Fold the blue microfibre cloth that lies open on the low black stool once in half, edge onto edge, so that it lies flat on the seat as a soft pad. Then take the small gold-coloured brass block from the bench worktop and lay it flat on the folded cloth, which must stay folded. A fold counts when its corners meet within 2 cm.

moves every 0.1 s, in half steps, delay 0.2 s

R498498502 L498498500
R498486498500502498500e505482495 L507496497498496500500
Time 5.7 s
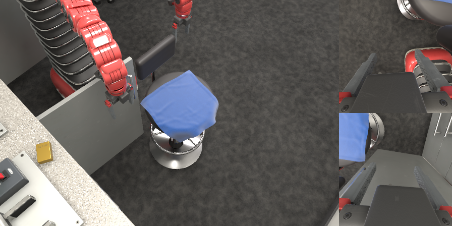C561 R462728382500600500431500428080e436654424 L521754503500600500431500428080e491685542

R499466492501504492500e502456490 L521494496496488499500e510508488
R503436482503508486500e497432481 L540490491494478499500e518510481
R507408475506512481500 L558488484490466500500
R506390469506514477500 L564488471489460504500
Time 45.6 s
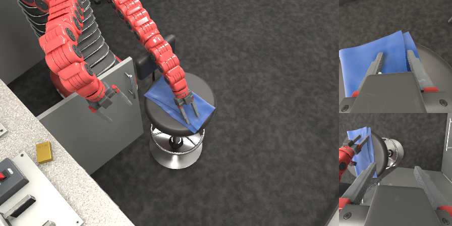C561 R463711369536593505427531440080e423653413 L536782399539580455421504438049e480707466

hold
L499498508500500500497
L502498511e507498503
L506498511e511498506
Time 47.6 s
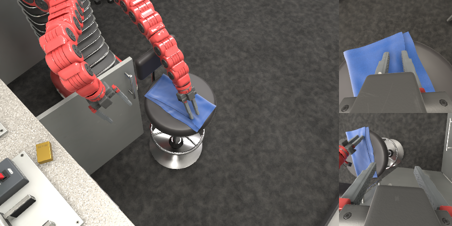C561 R463711369536593505427531440080e423653413 L537777402535583456421501438025e485695465

L496494501502500502497
hold
L500496502500500500497
hold
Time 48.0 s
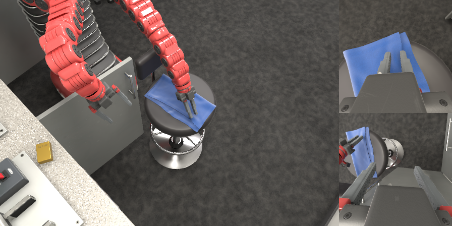C561 R463711369536593505427531440080e423653413 L536776402533584458421500438019e485693465

L500496502500500500497
hold
L500498502500500500497
hold
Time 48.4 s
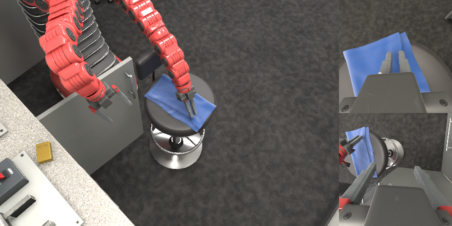C561 R463711369536593505427531440080e423653413 L536776401533584458421500438013e485693465

L498498502500500500497
hold
L500496502500500498540
L499496504500500498540
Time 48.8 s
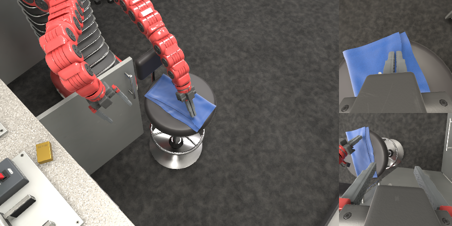C561 R463711369536593505427531440080e423653413 L536776401533585458421500438003e485693465

L499496504500500500540
L499496504500500500533
hold
L500498502
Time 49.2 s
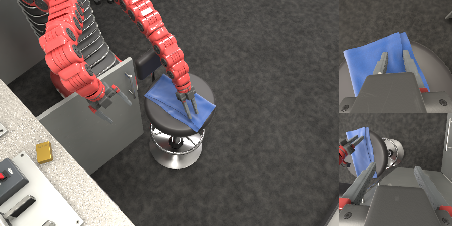C561 R463711369536593505427531440080e423653413 L536775402533584458421500438037e485692464

hold
L500502502
L500508502499500496500
L501516504499500494500
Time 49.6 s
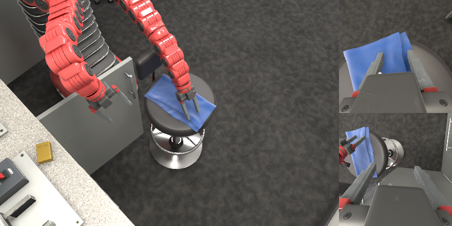C561 R463711369536593505427531440080e423653413 L536776402533585458421500438049e485693464

L502520502498500491500
L504522501497500493500
L502520498495500493500
L502514498
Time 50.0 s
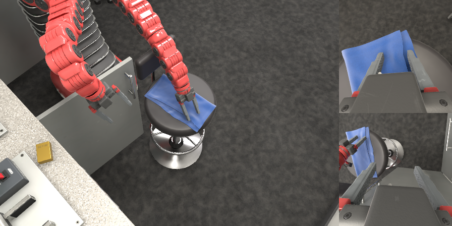C561 R463711369536593505427531440080e423653413 L536779402536583458421503438049e484696465

L500512500e497538514
L500504500498500498500e500526512
L497500504498500500497e501508504
L497498506498500500500e500506502
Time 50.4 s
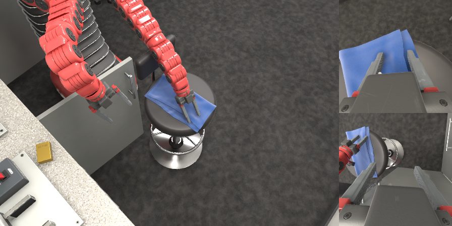C561 R463711369536593505427531440080e423653413 L537782401538582457421504438049e482704466

L501498506e503508507
L501498506500500500497e505508507
L503498507e506512511
L503498507500500500497e504516509
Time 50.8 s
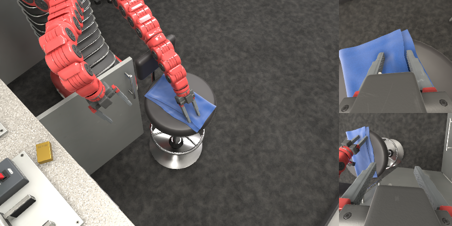C561 R463711369536593505427532440080e423653413 L537782401539581456422504438043e483703466

L504498509
L504498509500500500497
hold
L502500509500500500497
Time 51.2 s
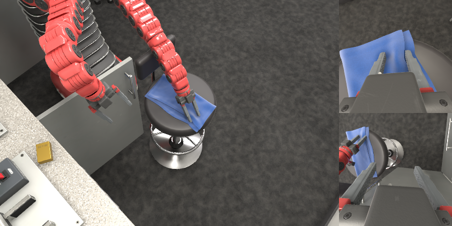C561 R463711369536593505427531440080e423653413 L538782401539581456421504438037e484702467

hold
L499498506500500502497
hold
L497498504500500500497
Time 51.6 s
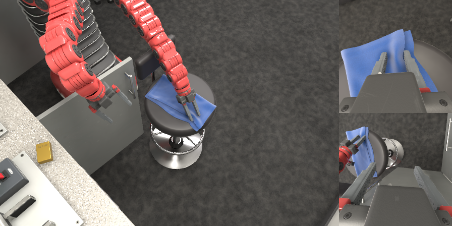C561 R463711369536593505427531440080e423653413 L538782402539581456421504438031e485701467

hold
L496498501500500500497
L500498502
L500498502500500500497
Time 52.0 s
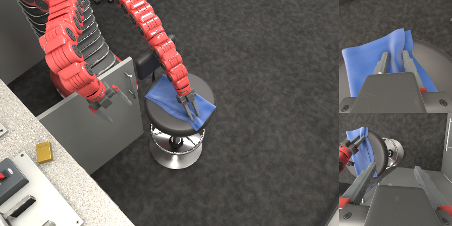C561 R463711369536593505427531440080e423653413 L538782402539581456421504438026e485701467

hold
L497498504500500500497
hold
L499500504500500502497
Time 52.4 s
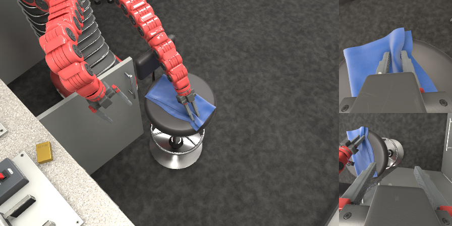C561 R463711369536593505427531440080e423653413 L538782402539581456421504438020e485702467

hold
L497500504500500500497
L497498504
L498498502500500500497
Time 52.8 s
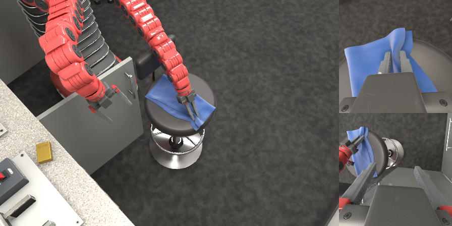C561 R463711369536593505427531440080e423653413 L539782402538581456421503438015e485703467

hold
L497498504500500500497
hold
L495498503500500500497
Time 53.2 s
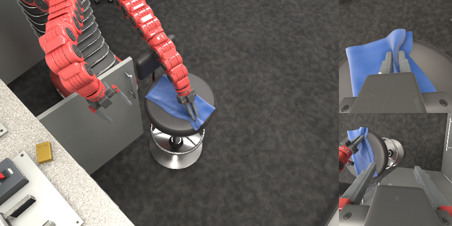C561 R463711369536593505427531440080e423653413 L539782402538581456422504438011e484704468

hold
hold
hold
hold
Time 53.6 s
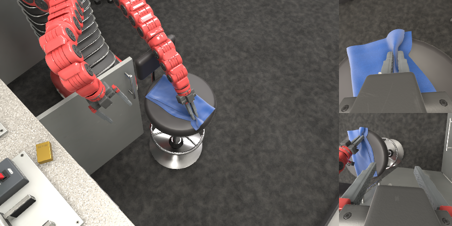C561 R463711369536593505427531440080e423653413 L538782402539581456422504438009e484703467

hold
L497494504500500502500
L497488504499500504500
L497480504499500506500
L495474503501500508500
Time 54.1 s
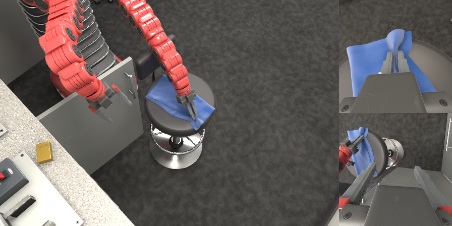C561 R463711369536593505427531440080e423653413 L538782402538581456422503438009e484702467

L494466499501500506500
L490466498503500507500
L490474500505500505500
L492480499
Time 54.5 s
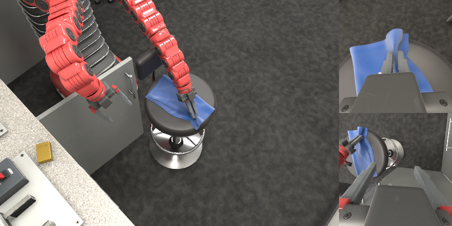C561 R463711369536593505427531440080e423653413 L537778402535583456422500438009e487695466

L496486499504500503500
hold
hold
hold
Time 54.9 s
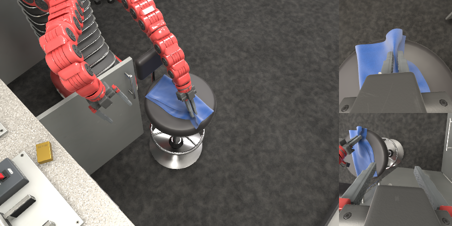C561 R463711369536593505427531440080e423653413 L536775402533584458422500438009e487692465

hold
hold
L500498502500500500505
hold
hold
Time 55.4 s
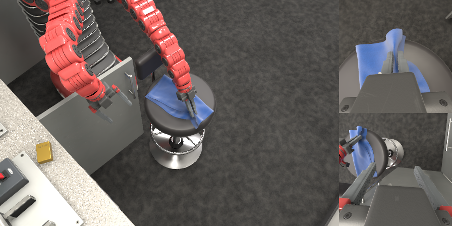C561 R463711369536593505427531440080e423653413 L536775402533585458422500438009e487692465

hold
hold
L498496502
hold
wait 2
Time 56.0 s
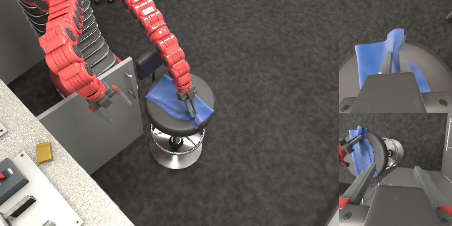C561 R463711369536593505427531440080e423653413 L536775402533585458422500438014e487692465

L500498502500500500504
hold
hold
hold
hold
